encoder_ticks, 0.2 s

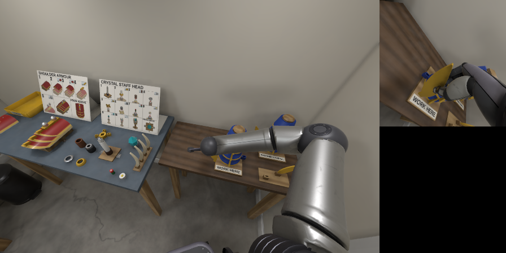R joints 107 54 48 117 47 77 -73, 477 -239 159, -5 -14 -99, 82 -58 4, 0, tips 13 33 104, 20 45 105, 5 44 105, -8 36 47. Torso joints 830. Base. Head -15 46. Camera 129 -22 744, 67 -18 -72, -26 -97 0
3261,2668,2599,3379,2579,2926,1222,0,13,33,104,20,45,105,5,44,105,-8,36,47,830,0,0,2048,1877,2571

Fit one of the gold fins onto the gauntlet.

3228,2647,2618,3267,2570,2830,1128,1,21,72,78,15,25,94,4,24,92,-8,36,47,834,0,0,2048,1877,2571
